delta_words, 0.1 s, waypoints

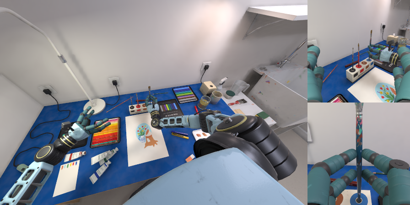R -28 574 543, -24 -5 97, 97 -2 24, 5, tips 19 -10 131, 19 11 131, -19 11 131, -19 -10 131. L -284 445 294, 55 0 83, 83 0 -55, 112, tips 19 66 131, 19 -66 131, -19 -66 131, -19 66 131. Base. Head -34 49. Camera 720, 0 75 66, 100 0 0

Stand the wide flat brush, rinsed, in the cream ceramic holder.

R down 9 tipnear 1 close 4t500505498i500493497m500495498r500504498 L right 0 tipaway 0 B500500500 E501500
